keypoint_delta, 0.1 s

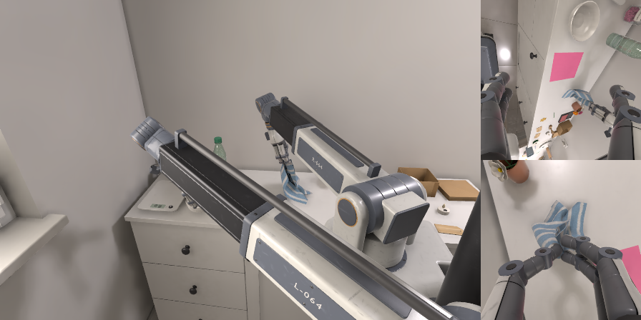R 159 522 1006, 32 95 -6, -33 5 -94, 0, tips 0 -7 143, 12 8 145, -12 7 145. L -154 439 728, 29 83 47, -8 -47 88, 126, tips 0 75 145, 12 -74 147, -12 -74 147. Camera 1478, -2 46 89, 100 5 0

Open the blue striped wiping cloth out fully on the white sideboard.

R465513513511496504508497495t500502499i500499500m500499499 L500500500
